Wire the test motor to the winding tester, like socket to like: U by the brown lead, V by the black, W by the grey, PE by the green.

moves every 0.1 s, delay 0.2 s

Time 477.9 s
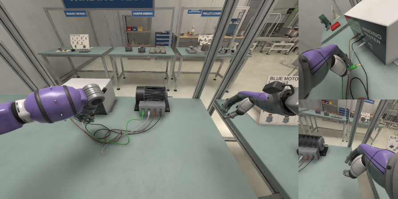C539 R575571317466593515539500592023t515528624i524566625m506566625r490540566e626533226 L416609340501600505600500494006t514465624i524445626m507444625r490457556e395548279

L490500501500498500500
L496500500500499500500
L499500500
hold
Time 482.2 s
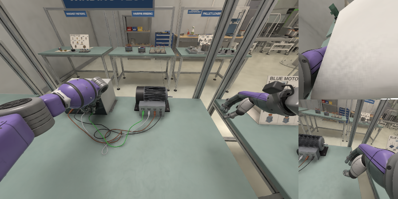C539 R575571317466593515540500592023t515528624i524566625m506566625r490540566e626533226 L408616362499600502598501522003t511463624i525447626m507444626r490457556e418553295

L504500509t505492498i498505498m499504498r500501502
L504500510r500501504
hold
hold
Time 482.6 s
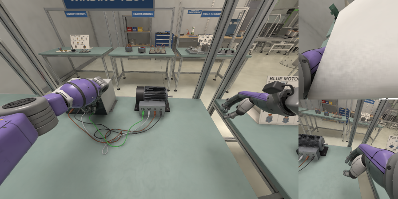C539 R575571317466593515540500592023t515528624i524566625m506566625r490540566e626533226 L408616364498600502598501522003t510463624i524446626m506444626r490457557e419553297

Lr500501502
hold
hold
L505500509r500500501
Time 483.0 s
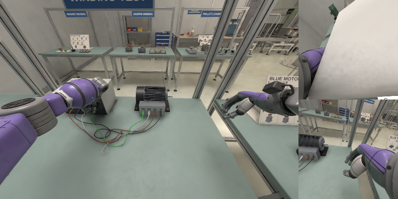C539 R575571317466593515539500592023t515528624i524566625m506566625r490540566e626533227 L408616364498600504598501521004t510463624i524446626m506442626r490459560e419553296

hold
L505500510
Lm500507497
hold
L505500509
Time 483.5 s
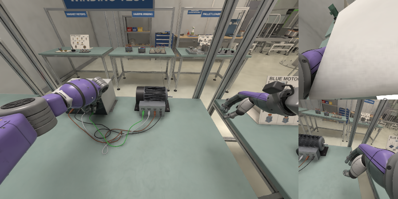C539 R575571317466593515540500592023t515528624i524566625m506566625r490540566e626533227 L408616365498600505598501521004t509463624i524446626m506441626r490459562e419553296

hold
hold
L506501508
hold
L507502508
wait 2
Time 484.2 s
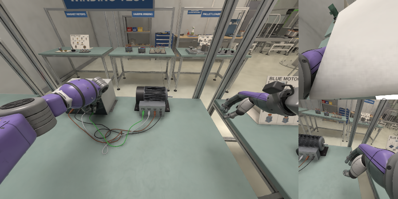C539 R575571317466593515540500592023t515528624i524566625m506566625r490540566e627533227 L408616365499600506598500521003t508462623i524446626m506441626r490459562e418553296

hold
L506502508
L505502509
L504502509
L503502509
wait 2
L504501508
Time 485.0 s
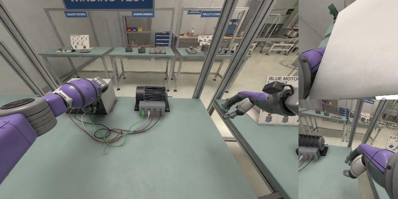C539 R575571317466593515539500592023t515528624i524566625m506566625r490540566e626533227 L408616366499600507598500521003t507462623i524446626m506442626r490459562e418553296

L505500508
L505499508
L505498508
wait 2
L505500508
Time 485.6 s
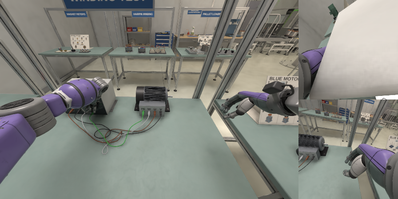C539 R575571317466593515539500592023t515528624i524566625m506566625r490540566e627533227 L408616365499600506598500521003t507462623i524446626m506442626r490459562e418553296

L505501508
L505503508
L505504508
hold
L505504508495499500500
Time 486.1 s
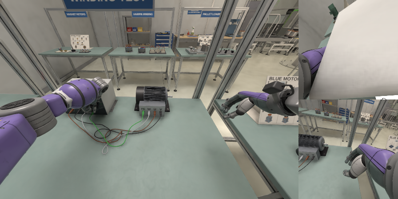C539 R575571317466593515540500592023t515528624i524566625m506566625r490540566e626533227 L408616366499600507598500521003t507462623i524446626m506442626r490459562e418553296

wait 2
L504503505
L503502503e511496506
L502502501
L501501499
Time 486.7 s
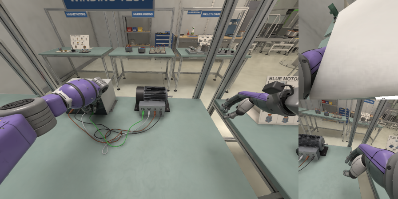C539 R575571317466593515540500592023t515528624i524566625m506566625r490540566e626533227 L408616365499600507598500521003t507462623i524446626m506442626r490459562e418553296

hold
hold
hold
L501501497
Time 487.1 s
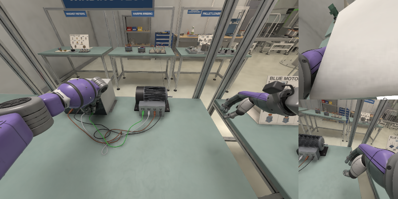C539 R575571317466593515539500592023t515528624i524566625m506566625r490540566e626533226 L408616364499600505598500521004t509463624i524446626m506442626r490459562e417552295

L501501494t504492498m500506498
L501502492
L500502490t500491498m500504499
L500502489m500501500
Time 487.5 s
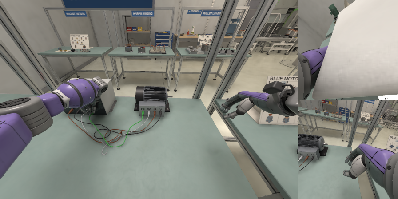C539 R575571317466593515539500592023t515528624i524566625m506566625r490540566e626533226 L408616363498600504598501521003t513463624i524447626m506444625r490459562e416552295

L500503490t499494498
L500503491t503497499m500502499
L500502491i499504499
L500501489
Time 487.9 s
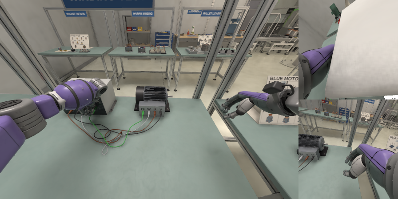C539 R575571317466593515539500592023t515528624i524566625m506566625r490540566e626533226 L408616359498600503598501522000t513457623i524449625m507446625r490459562e413552292

L500501487m499503499r500500499
L499501485r500500498
L499501486t502496499r500499498
L499500492t502494498i499503499m500503499
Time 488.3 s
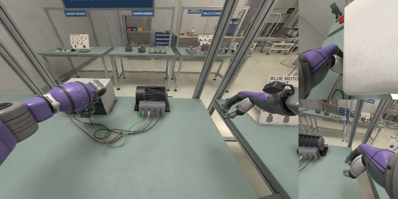C539 R575571317466593515539500592023t515528624i524566625m506566625r490540566e626533226 L408616354498600503598501522000t514458623i523450625m506447625r490459562e408552289

Lt502493498i499504499r500499499
Lt502492497m500504498r500500499
L500498498500501500500m500503498
L500492493501503500500t502499499i500498499m500498499r500501502
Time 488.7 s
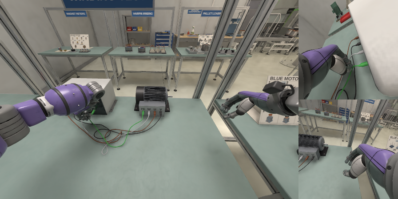C539 R575571317466593515539500592023t515528624i524566625m506566625r490540566e626533226 L408616350499600502598501522000t514457623i523450625m506448625r490458559e405553287

L499486488501506500500t501509501i501489501m500490501r500501505
L499483485501508500500t501515502i500489500m500487501r500501506
L499482484501509499500i500486501m500489501r500501505
L500484486501508499500i500492500
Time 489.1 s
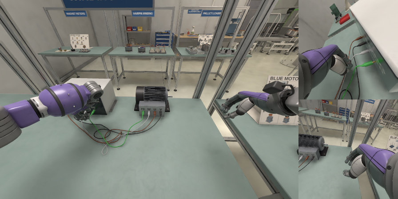C539 R575571317466593515539500592023t515528624i524566625m506566625r490540566e626533226 L408613347498600504599501517000t515458623i524448625m506445624r490459561e401551284

L500489490500505500500t500503500i500495500
L500494494500503500500
L500497497
hold
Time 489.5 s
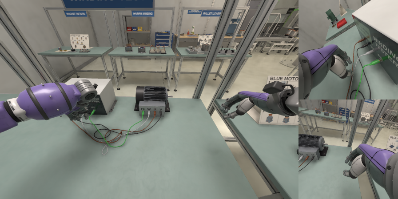C539 R575571317466593515539500592023t515528624i524566625m506566625r490540566e626533226 L407606342499600505600500506022t515472625i524435625m506434625r490460566e394548278

hold
L500500500
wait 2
L500501510500501500500t500498500
L501503521500503500500t500494499i500502500m500502500r500500499
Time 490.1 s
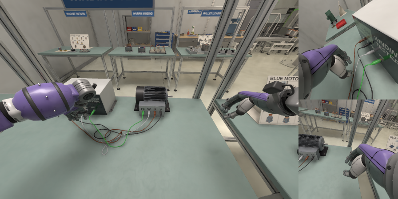C539 R575571317466593515540500592023t515528624i524566625m506566625r490540566e626533226 L407605341500600505600500504023t515472624i524434625m506434625r490460566e393547277

L501504526499504500500t500498500r500500501
L501505527500504500500t500496499m500502499r500499500
L501506526500504500500t500502500m500501500r500500501e515500515
L501508524500503500500e516500514
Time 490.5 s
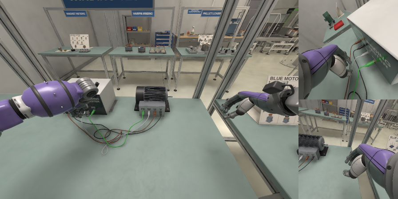C539 R575571317466593515540500592023t515528624i524566625m506566625r490540566e626533226 L408606348500600505600500501018t515468624i524436625m506436625r490460566e397548281

L501512522501502500500
L501517518
L500520510
L500517503
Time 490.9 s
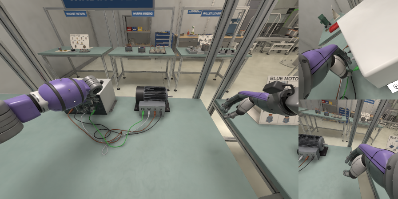C539 R575571317466593515540500592023t515528624i524566625m506566625r490540566e626533226 L408610359501600504600500496018t515470624i524436625m506436625r490460566e404549287

L500510500
hold
L500500500
hold
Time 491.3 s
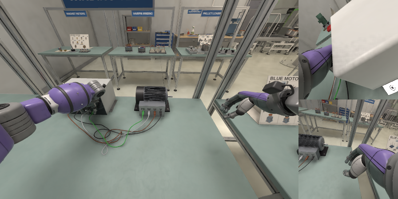C539 R575571317466593515539500592023t515528624i524566625m506566625r490540566e626533226 L408617362500600505600500496019t515470624i524436625m506436625r490460567e408553289

Lt500499500i500502500m500502500
Lt500496500i500505500m500505500
hold
Li500505500m500505500
Lt500497500i500505500m500505500
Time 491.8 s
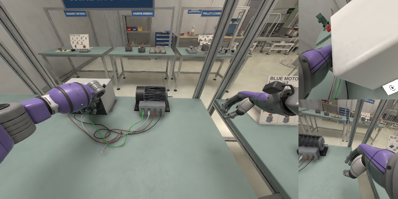C539 R575571317466593515539500592023t515528624i524566625m506566625r490540566e626533226 L408617362500600505600500496014t515468624i524439625m506440625r490460567e408553289

Lt500501500i500501500m500505500
Lm500505500
Lt500497499i499503499m500501499
Lt501490497i499507498m500503498r500500498
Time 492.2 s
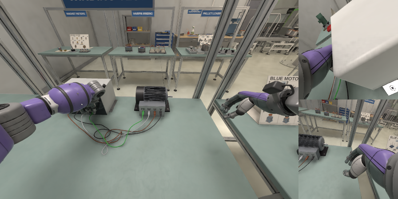C539 R575571317466593515540500592023t515528624i524566625m506566625r490540566e626533226 L408617362500600505600500496009t515468624i524442626m506445626r490460567e408553289

Lt501483495i498509497m500505496r500500497
Lt501482494i498510496m499507496
Li498510497r500500497
Lr500500497
Lt502484495
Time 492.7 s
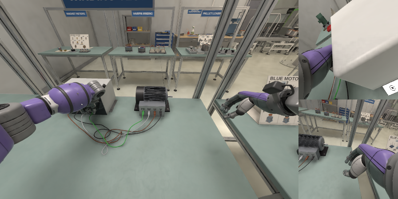C539 R575571317466593515540500592023t515528624i524566625m506566625r490540566e626533226 L408617362500600505600500496006t515465624i523443626m506445625r490460564e408553289

Lm500507497r500500497
hold
Lm500508497r500499497
hold
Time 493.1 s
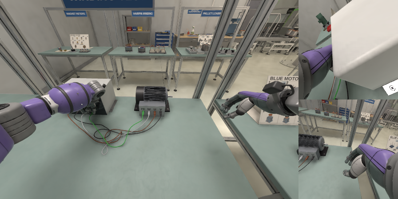C539 R575571317466593515539500592023t515528624i524566625m506566625r490540566e626533226 L408617362500600505600500496006t515465624i524443626m506445625r490460561e408553289

L500501500
Lt502483494i498511496r500499498
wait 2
L500500500500497500500r500499499
L500499500500495500500
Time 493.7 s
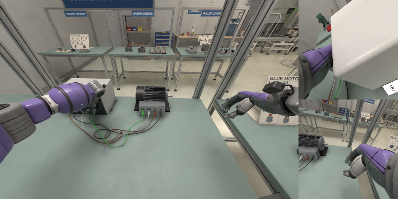C539 R575571317466593515539500592023t515528624i524566625m506566625r490540566e626533226 L408617362500600505600500496006t515465624i524443626m506446625r490458556e408553289

hold
hold
L500500500
hold
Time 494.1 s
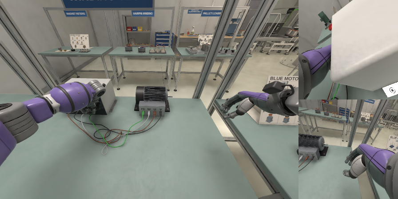C539 R575571317466593515539500592023t515528624i524566625m506566625r490540566e626533226 L408617362500600505600500501006t515465624i524444626m506445625r490457556e409553290

hold
L500500502t502479492i498512495m499510495
L500500503
L501500505
L502500507
L503499508t504478492
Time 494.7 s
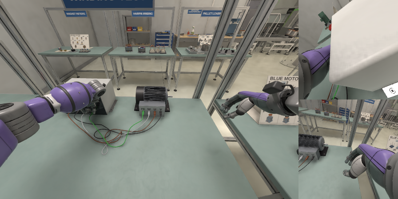C539 R575571317466593515539500592023t515528624i524566625m506566625r490540566e626533226 L408617362500600505600500501006t514465624i524444626m506446625r490457556e409553290

L504499509
L504500510
L504500510
hold
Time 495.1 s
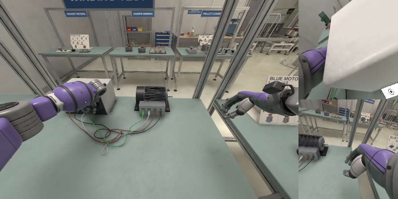C539 R575571317466593515540500592023t515528624i524566625m506566625r490540566e626533226 L408617363500600504600500501005t512465624i524444626m506445625r490457556e411553292

hold
hold
L502500503
L501500500
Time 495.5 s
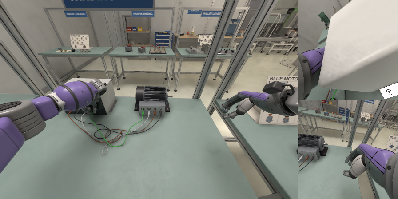C539 R575571317466593515539500592023t515528624i524566625m506566625r490540566e626533226 L408617364500600504600500501005t512465624i524444626m505445625r490457556e412553292

L500500498
L500500498
L500500498500500500500
hold
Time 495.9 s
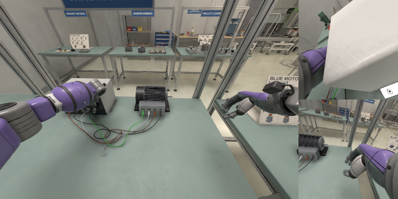C539 R575571317466593515539500592023t515528624i524566625m506566625r490540566e626533226 L408617363500600505600500501005t514465624i525444626m506445625r490457556e410553291

hold
Lt503479492
L500498499t502485495i497507497m500505497r500501502
L500497498t501497499i499498499m500496499r500502506
L500496498t501506500i500492500m500490500r500501507
L499490496t500508500i500491500m500489500r500500507
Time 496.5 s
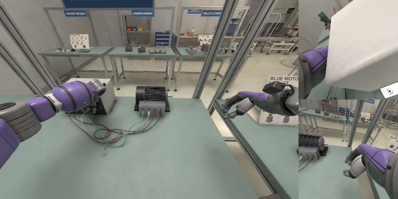C539 R575571317466593515540500592023t515528624i524566625m506566625r490540566e626533225 L408616363500600505600500501006t514465624i524443626m506445625r490458557e410553290

L499484493500501500500t500509500i500492500r500501505
L499479483502506500500t500504500i499497500m500497500e474487484
L500475473503512500500
L505472469504518499500
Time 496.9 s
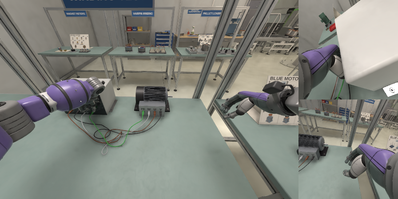C539 R575571317466593515539500592023t515528624i524566625m506566625r490540566e626533226 L408611361500600506600500499024t515473624i524434625m506434625r490459565e407551289

L510470470505522498500
L514469473505524498500
L516469476506526497500
L517471478505526496500
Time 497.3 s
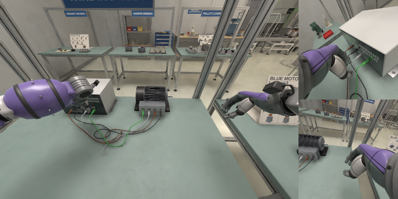C539 R575571317466593515539500592023t515528624i524566625m506566625r490540566e626533226 L411598348504599513596500470024t515473624i523434625m506434625r490460566e391545275

L517471479505526496500
L517471480505526496500
L517471481505526495500
L518470481504526494500
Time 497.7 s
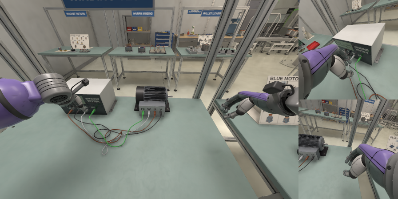C539 R575571317466593515539500592023t515528624i524566625m506566625r490540566e626533226 L419585338514597518577501436024t515473624i523434625m506434625r490460566e381539260

L519469481503525494500
L519469481503523494500
L517471482502519495500
L514476485501514496500
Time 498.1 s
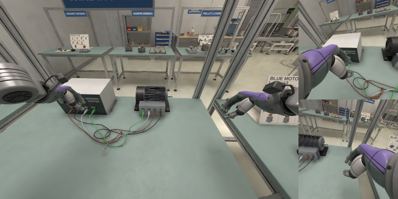C539 R575571317466593515539500592023t515528624i524566625m506566625r490540566e626533226 L428572330528595516548500412024t515473624i523434625m506434625r490460566e376534245

L511482489501509497500
L506490494500505498500
hold
hold
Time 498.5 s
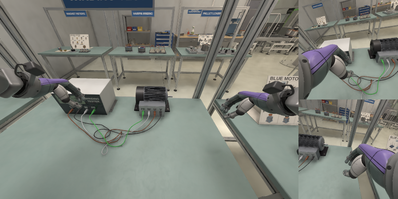C539 R575571317466593515539500592023t515528624i524566625m506566625r490540566e626533226 L433562323535593512531500405024t515473624i523434625m506434625r490460566e374532238

L500499501
hold
L500500500
hold
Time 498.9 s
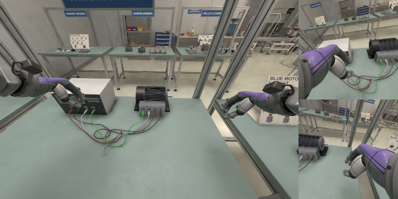C539 R575571317466593515539500592023t515528624i524566625m506566625r490540566e626533226 L434562323536593511530500405024t515473624i523434625m506434625r490460566e374532238

hold
hold
hold
hold
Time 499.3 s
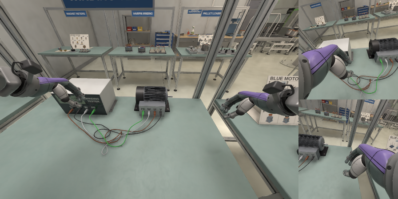C539 R575571317466593515539500592023t515528624i524566625m506566625r490540566e626533226 L434562323536593511530500405024t515473624i523434625m506434625r490460566e374532238

hold
hold
hold
hold
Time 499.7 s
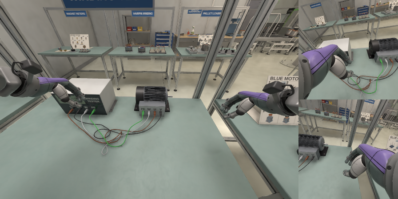C539 R575571317466593515539500592023t515528624i524566625m506566625r490540566e626533226 L434562323536593511530500405024t515473624i523434625m506434625r490460566e374532238

done
